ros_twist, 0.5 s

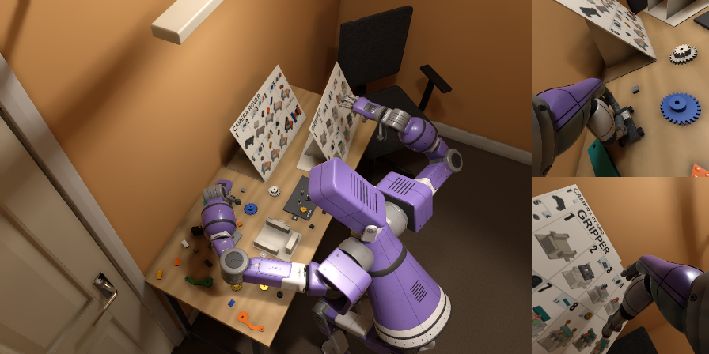R 477 -402 240, 57 -30 -77, 82 29 49, 96, tips 15 -12 123, 21 106 124, 4 106 125, -13 107 122. L 654 145 21, 2 -1 -100, -62 78 -2, 0, tips 17 -39 105, 19 -57 107, 7 -43 74, -10 -40 66. Base. Camera -132 691 1495, 41 -40 -82, -72 -70 -2

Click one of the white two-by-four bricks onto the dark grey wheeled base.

right_twist: {linear: {x: 0.000, y: 0.000, z: 0.000}, angular: {x: 0.00, y: 0.00, z: 0.00}}
right_gripper: {position: 0.096}
right_thumb: {thumb_x: 0.000, thumb_y: 0.000, thumb_z: 0.000}
right_index: {index_x: 0.000, index_y: 0.000, index_z: 0.000}
right_middle: {middle_x: 0.000, middle_y: 0.000, middle_z: 0.000}
right_ring: {ring_x: 0.000, ring_y: 0.000, ring_z: 0.000}
left_twist: {linear: {x: 0.000, y: 0.000, z: 0.016}, angular: {x: 0.00, y: 0.00, z: 0.00}}
left_gripper: {position: 0.003}
left_thumb: {thumb_x: 0.000, thumb_y: 0.002, thumb_z: 0.001}
left_index: {index_x: 0.000, index_y: -0.001, index_z: 0.002}
left_middle: {middle_x: 0.000, middle_y: 0.000, middle_z: 0.000}
left_ring: {ring_x: 0.000, ring_y: 0.000, ring_z: 0.000}
cmd_vel: {linear: {x: 0.000, y: 0.000}, angular: {z: 0.000}}
